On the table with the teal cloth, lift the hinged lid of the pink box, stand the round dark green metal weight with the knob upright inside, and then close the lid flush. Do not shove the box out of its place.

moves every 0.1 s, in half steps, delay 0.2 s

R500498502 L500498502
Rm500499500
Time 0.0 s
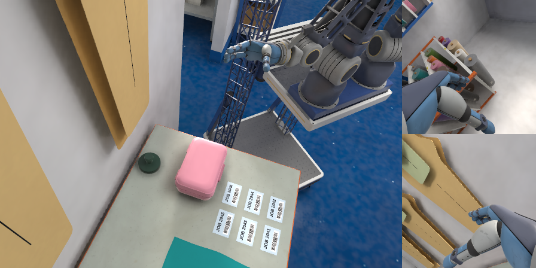C555 R538616387452484413412500548081t513490603i518589604m503589605r489590602e632571446 L697598347447485416415511552081t513510603i518411604m503411605r489410602e693571470

Ri498500500m500484499r500491501
Ri496500500m500463488r500464495
Ri496500500m501452468r502446473
Ri497500500m502463463r502455456
Rm502483472r502478459
Rr501496477
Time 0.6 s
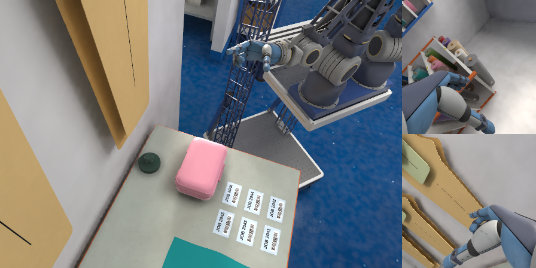C555 R538616387452484413412500548063t513490603i514589604m504541579r491537579e632571446 L698597347447485416415511552081t513510603i518411604m503411605r489410602e693571470

Rm500498494
Rt500501500i500499500m500500496r500500497
R492516501506500499500t500511501i500489501
R482542500518498500500t500512501i500487501m500500498
R474562499528498499500t500515501i500485501
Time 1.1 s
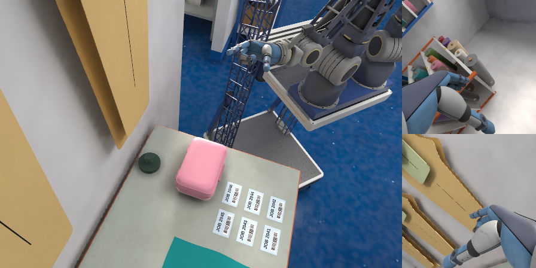C555 R538618387452486413412499548057t513492604i513586605m505537563r491534556e631571446 L698597347447485416415511552081t513510603i518411604m503411605r489410602e693571470

R470574495534498499500t500512500i500494500
R471578493536496500500t500513500i500486500m500500499r500500499
R470580495536496500500t500505500i500496500m500501500r500501500
R470580495536496500500t501515499i501485499m500500499r500500499
R469580493536498498500t500499500i500502500m500500501r500500501
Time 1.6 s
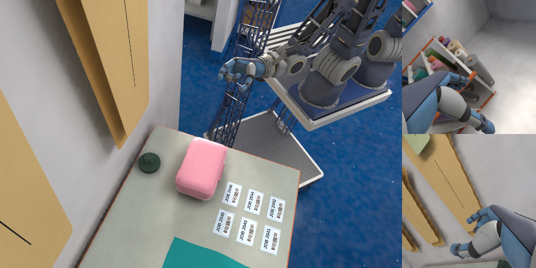C555 R530639385455514412411485543028t513511605i513566605m505537562r491534555e616573436 L698597347447485416415511552081t513510603i518411604m503411605r489410602e693571470

R469580493536498498500
R467580493536498500500i499507500
R465578492538496500500
R465578492536496498500
R462576494536498498500t500499500e447534465 L500498504
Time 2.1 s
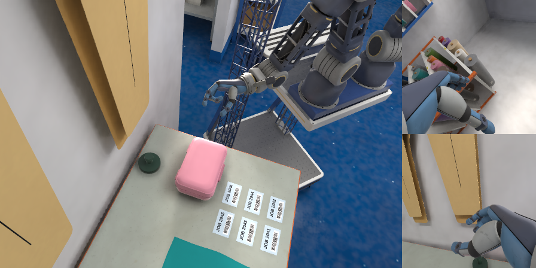C555 R520665383458547422410471531029t513511605i513568605m505537563r491534556e599580425 L697597347447485416415511552081t513510603i518411604m503411605r489410602e693571470

R460576494536498500500e451536463
R458574494536498500500e454540459
R458574494536498500500
R454572493536498500500
R450570495538498500500
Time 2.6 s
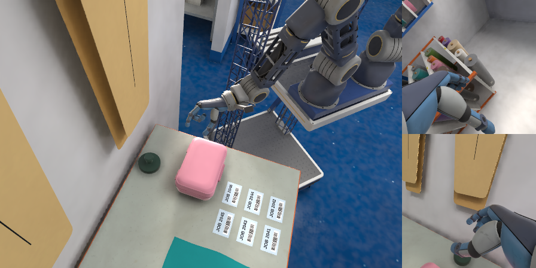C555 R510684381460569440409464519030t513510605i513569605m505537563r491534556e586590414 L697597347447485416415511552081t513510603i518411604m503411605r489410602e693571470

R446568495538496500500
R444566496536496498500
R440560496536498498500
R434554497536498500500
R430548497536498500500
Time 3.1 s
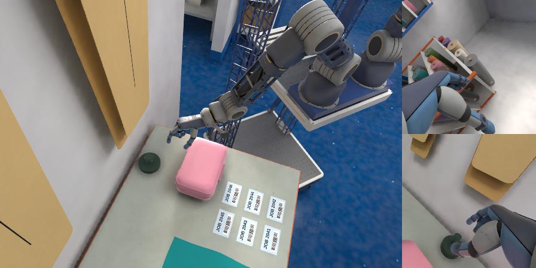C555 R495704380462586467408461503030t513510605i513569605m505537563r491534556e577605401 L697597347447485416415511552081t513510603i518411604m503411605r489410602e693571470

R425540503534498499500
R436528502530498501500
R451520503524498500500
R472512501514498499500
hold
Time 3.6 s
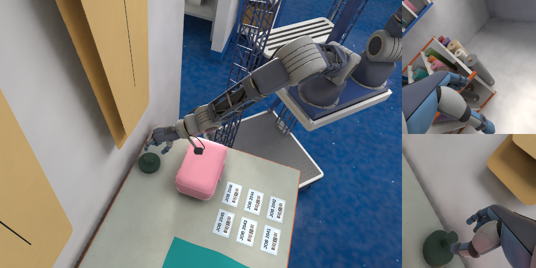C555 R477715380463593494408463488030t513510605i513569605m505537563r491534556e573621391 L697597347447485416415511552081t513510603i518411604m503411605r489410602e693571470

hold
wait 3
R500498504
R499496506
hold
hold
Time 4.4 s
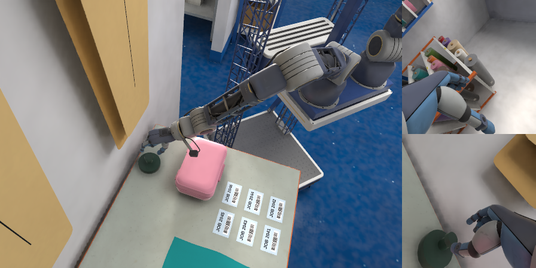C555 R476715381463593495408463488030t513510605i513569605m505537563r491534556e572622391 L697597347447485416415511552081t513510603i518411604m503411605r489410602e693571470

R498502502
R494522503500502502500
R492540503
R492546501
R492540501
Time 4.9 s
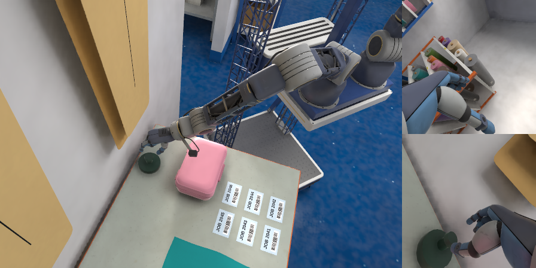C555 R475719381463593495408462489030t513510605i513569605m505537563r491534556e571627390 L697597347447485416415511552081t513510603i518411604m503411605r489410602e693571470

R496532502
R498524502
R500514502
R500504502
hold
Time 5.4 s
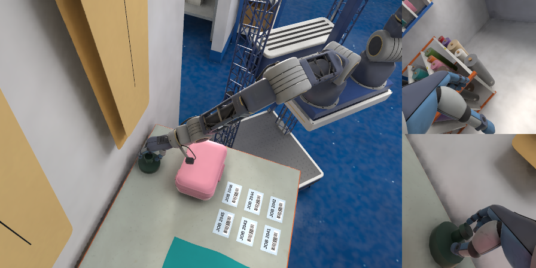C555 R474728381463593495408462489030t513510605i513569605m505537563r491534556e568634389 L697597347447485416415511552081t513510603i518411604m503411605r489410602e693571470

hold
Rt500505500i500495500
hold
Rt500505500i500495500
Rt500504500i500495500
Rt500504500i500495500
Rt500504500i500495500
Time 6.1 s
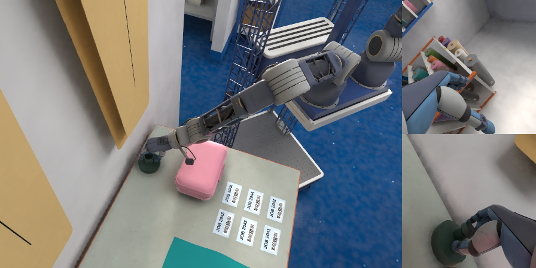C555 R474728381463593495408462489022t513515605i513563605m505537563r491534556e568634389 L697597347447485416415511552081t513510603i518411604m503411605r489410602e693571470

Rt500504500i500496500
Rt500504500i500496500
Rt500505500i500496500
Rt500499500i500496500
Ri500495500
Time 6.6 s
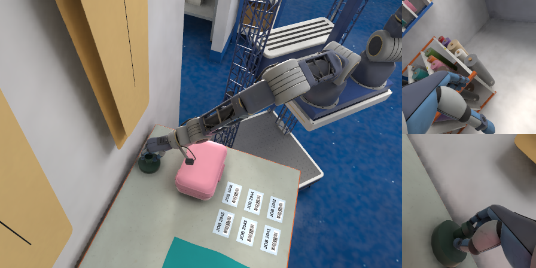C555 R474728381463593495408462489015t513519605i513557605m505537563r491534556e568634389 L697597347447485416415511552081t513510603i518411604m503411605r489410602e693571470

Rt500510498i501493498m500500499
Rt502528491i504477491m500500497r500500498
Rt505541480i507465479
Rt506543477i507462475m500500497r500500497
Rm500500497
Rt509540478i506462475r500500498
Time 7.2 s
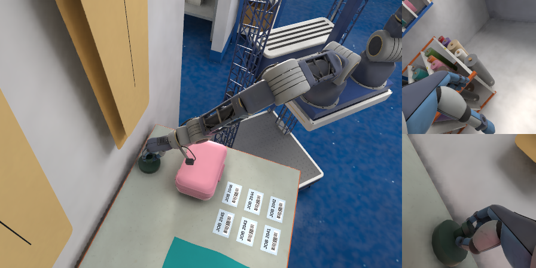C555 R474729381463593495408463489008t509524604i514553605m505537560r491534553e568634389 L697597347447485416415511552081t513510603i518411604m503411605r489410602e693571470

Rt510539478m500500497r500500498
Rr500500498
hold
Rt511539478i508462475m500500498r500500498
R500496502500500502500
hold
R500486498m500500498r500501498
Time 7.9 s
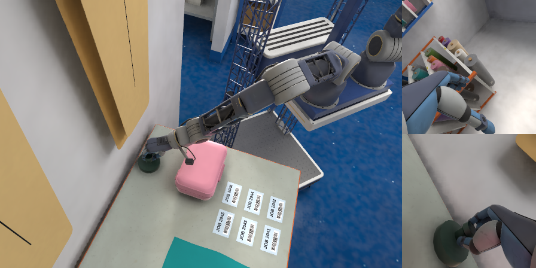C555 R474728381463593495408463489008t510524604i514554605m505537555r491534550e568634389 L697597347447485416415511552081t513510603i518411604m503411605r489410602e693571470

R499470494
R496458476500496500500
R495458449500494498500
R499458426500492496500i509464477m500501499r500501499
R505464412500490496500
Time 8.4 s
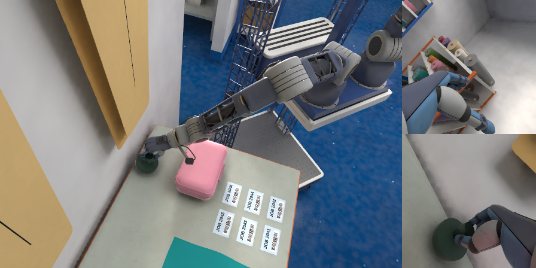C555 R473723377464593495408464486008t517524604i513552604m505537553r491535548e570631388 L697597347447485416415511552081t513510603i518411604m503411605r489410602e693571470

R515472409500490496500
R527482408500490496500
R539484413500490496500t500539477i509464476r500501500
R550488421500490496500
R563492428501490494500
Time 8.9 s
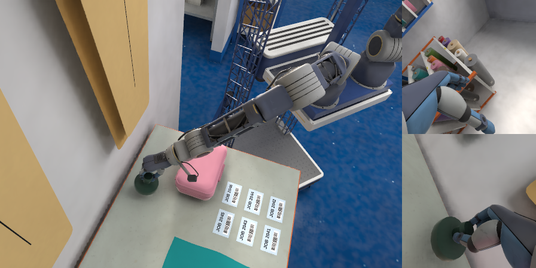C555 R477718352469595493408468478008t520525604i513552604m505538552r491536547e578632380 L697597347447485416415511552081t513510603i518411604m503411605r489410602e693571470

R575498437501490494500t498539478i508464476
R579502450500490496500
R582508462502490496500
R573514475502492496500
R556518487500494496500
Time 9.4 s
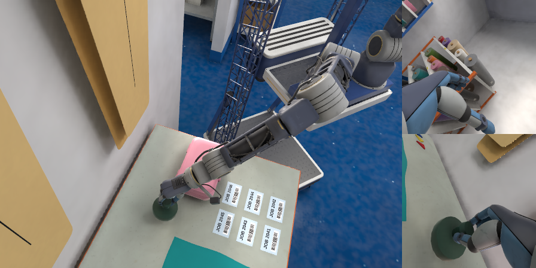C555 R499719333474596492409473468008t518525604i513552604m505538552r491537547e592630372 L697597347447485416415511551081t513510603i518411604m503411605r489410602e693571470

R532520497
R512518501500498498500
R502516502
R500512504t499539478i508463475
R502508502
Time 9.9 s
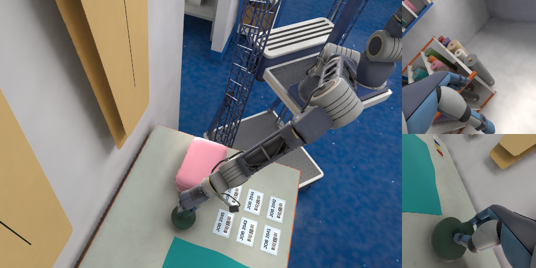C555 R507726331477597492410475465008t517525604i513552604m505538552r491537547e594631370 L697597347447485416415511551081t513510603i518411604m503411605r489410602e693571470

hold
hold
hold
R500494502
Rt500538478i508462474
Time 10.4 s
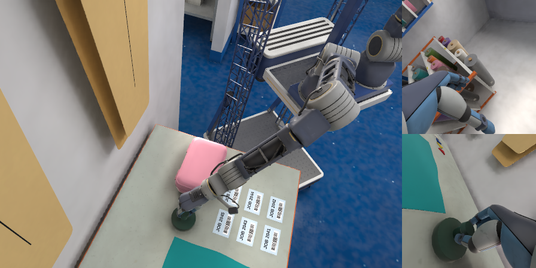C555 R507728331477597492410476465008t516525604i513553605m505538552r491537547e594632369 L697597347447485416415511552081t513510603i518411604m503411605r489410602e693571470

hold
hold
R502494502500500500500
hold
hold
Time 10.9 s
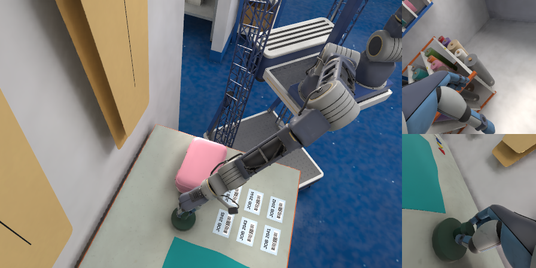C555 R507728331478597492409476465008t513525604i513553605m505538552r491537547e594632369 L697597347447485416415511552081t513510603i518411604m503411605r489410602e693571470

hold
R502492502500500500500
hold
hold
R500494502t510536480
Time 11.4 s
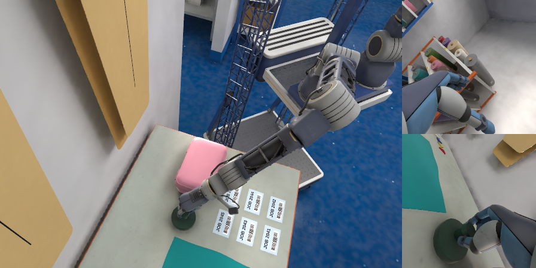C555 R507728331478597492409477465006t505527603i514553605m505538552r491537547e594632369 L697597347447485416415511552081t513510603i518411604m503411605r489410602e693571470

R500498502t511530486i505468481
R498498504t507512497i501487495
R497496506498500502500t504498501i500502501
Rt504497501i500505501
R502496502500500502500t503496500i499506500
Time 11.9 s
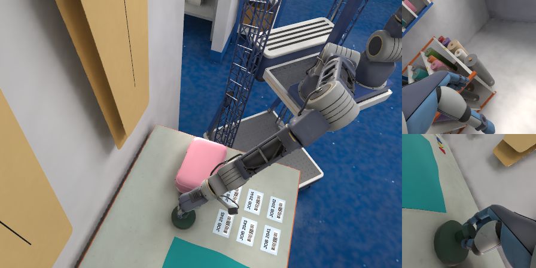C555 R507728331477597492410476465007t501525602i515552604m505538552r491537547e594633369 L697597347447485416415511552081t513510603i518411604m503411605r489410602e693571470

Rt507483501i499518500m500499504r500498503
Rt510475500i499523500m500498506r500499504
R500500504t509479500i499516500m500498506r500499504
Rt505491500i499507500m500500505r500499505
Rt501500501m500501504r500499504
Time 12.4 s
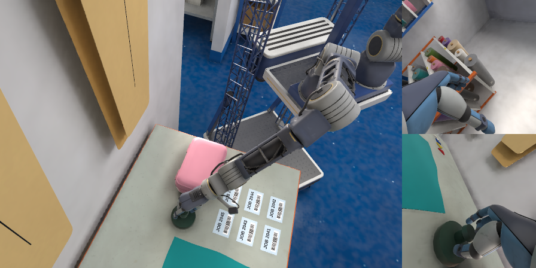C555 R507728331476597492410475465040t511503604i514575605m505536558r491535550e594633369 L697598347447485416415511552081t513510603i518411604m503411605r489410602e693571470

Rm500501503r500499504
Rt500502501
Rm500500501
R500496502
R502490502
R510464505498502504500
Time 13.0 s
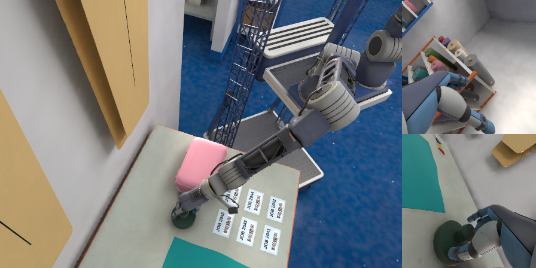C555 R507728331477597492410475465041t512503605i513576605m505537562r491534555e594633369 L697597347447485416415511552081t513510603i518411604m503411605r489410602e693571470

R521438508497504512500
R550432521496508522500
R577440536493510529500
R587456551491512533500
R588472563491514533500
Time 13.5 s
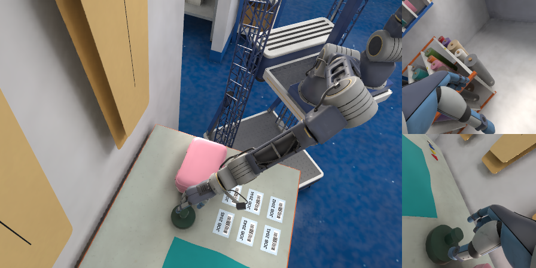C555 R514716334465593490412464469041t512503605i513576605m505537562r491534555e612625366 L697598347447485416415511551081t513510603i518411604m503411605r489410602e693571470

R587490571491514533500
R583506577490514535500
R572524580492514535500
R563536577493512533500
R542540562493510527500
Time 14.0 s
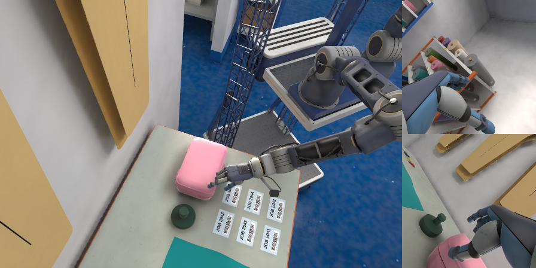C555 R537712352437577488425436484041t512503605i513575605m505537562r491534555e642636360 L697597347447485416415511551081t513510603i518411604m503411605r489410602e693571470

R522538544496508522500
R508526525497506512500
hold
R500500502500500500500
hold
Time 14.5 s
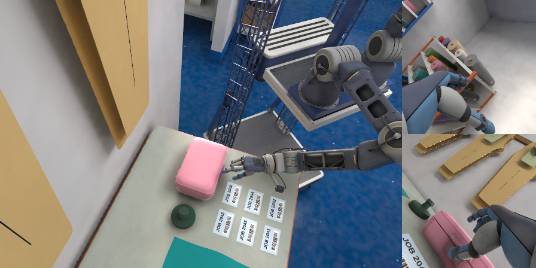C555 R544720364422562490438422492041t512503605i513575605m505537562r491534555e650653358 L698597347447485416415511551081t513510603i518411604m503411605r489410602e693571470

R498500502
R483504508
R466510515500500498500
R458512516
R460512514
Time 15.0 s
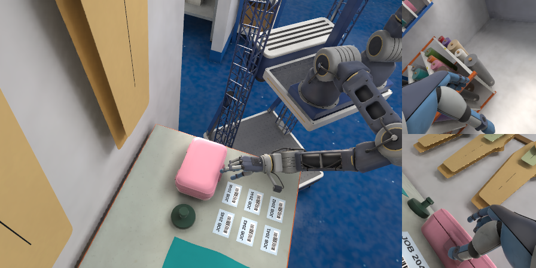C555 R541721365423563490438422492041t512503605i513575605m505537562r491534555e647655357 L697597347447485416415511552081t513510603i518411604m503411605r489410602e693571470

R469508513
R479502508
R489498505
R496494504
R498488504
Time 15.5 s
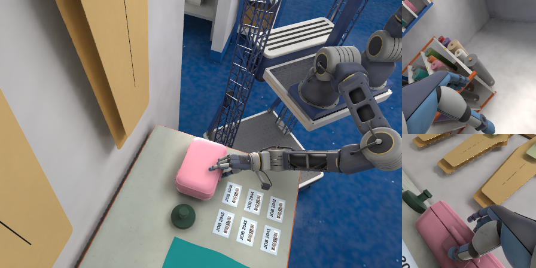C555 R533723367423563490437422492041t512503605i513575605m505537562r491534555e640658356 L697597347447485416415511552081t513510603i518411604m503411605r489410602e693571470

R498484504
R500480502500500498500
R498476502500500496500
R496468502501500494500
R492462503501500494500t500501499
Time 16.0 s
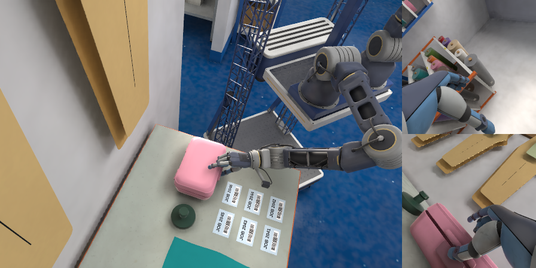C555 R533719367424564490436423492041t513502605i513575605m505537562r491534555e639654356 L697597347447485416415511552081t513510603i518411604m503411605r489410602e693571470

R489458505501500492500
R485454507501500492500
R481454506501500492500t500501500
R479456508501500492500
R477456510501500492500
